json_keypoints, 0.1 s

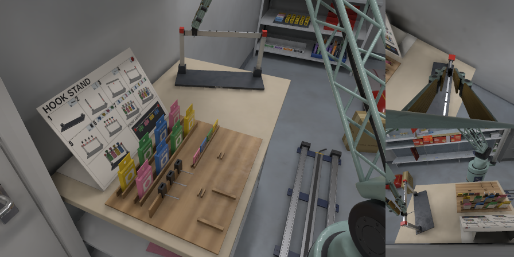R 781 -690 1119, 39 13 -91, 35 -94 1, 25. Base. Camera 293 427 1529, 31 -70 -64, -91 -42 1
{"arm": {"points": [734.7, -706.2, 1228.8, 773.1, -669.5, 1118.8, 788.8, -711.4, 1119.5]}, "base": [0.0, 0.0, 0.000]}

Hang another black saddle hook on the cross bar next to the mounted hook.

{"arm": {"points": [728.2, -687.2, 1245.7, 766.6, -650.5, 1135.9, 782.3, -692.3, 1136.5]}, "base": [0.0, 0.1, 0.000]}
